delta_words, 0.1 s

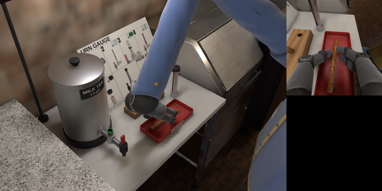R 97 842 847, 48 71 52, 73 0 -68, 17, tips 0 -19 177, 15 14 176, -15 26 180. Camera 891, 0 66 75, 100 1 0

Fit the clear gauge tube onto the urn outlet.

R left 1 up 26 near 1 cw 4 tipleft 2 open 14t500492499i500510501m500500499
